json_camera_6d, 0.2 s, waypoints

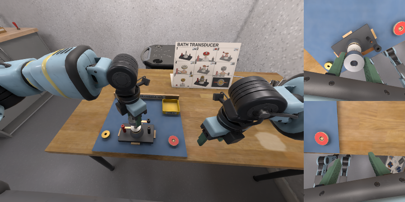R 209 138 361, 0 69 72, 98 -14 14, 67. L -69 72 403, 0 69 72, 67 54 -52, 45. Base. Camera 477, 0 -69 -72
{"right": {"position": [0.209, 0.138, 0.361], "rotation": [-0.202, -0.707, 0.677, 0.979, -0.145, 0.141], "gripper": 0.067}, "left": {"position": [-0.069, 0.072, 0.403], "rotation": [0.746, -0.481, 0.461, 0.666, 0.538, -0.516], "gripper": 0.045}, "base": [0.000, 0.000, 0.000]}

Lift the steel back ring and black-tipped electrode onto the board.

{"right": {"position": [0.209, 0.138, 0.361], "rotation": [-0.202, -0.707, 0.677, 0.979, -0.145, 0.142], "gripper": 0.067}, "left": {"position": [-0.071, 0.070, 0.404], "rotation": [0.745, -0.481, 0.461, 0.667, 0.538, -0.516], "gripper": 0.037}, "base": [0.000, 0.000, 0.000]}
